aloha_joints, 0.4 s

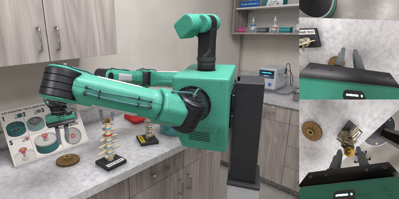R joints 86 13 -77 99 88 -103 -31, 518 36 248, 0 0 -100, -89 -45 0, 40. L joints 116 39 -124 95 110 -77 13, 610 248 212, -7 5 -100, 57 82 0, 22. Torso joints 759. Base. Camera -117 1036 679, 36 -89 -28, -93 -37 -3
[2.019, 0.673, -2.159, 1.662, 1.920, -1.342, 0.220, 0.20, 1.505, 0.232, -1.341, 1.733, 1.536, -1.795, -0.546, 0.36, 0.759, 0.000, 0.000, 0.000]

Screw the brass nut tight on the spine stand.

[2.019, 0.673, -2.159, 1.662, 1.920, -1.342, 0.220, 0.20, 1.506, 0.229, -1.342, 1.730, 1.538, -1.797, -0.546, 0.32, 0.759, 0.000, 0.000, 0.000]
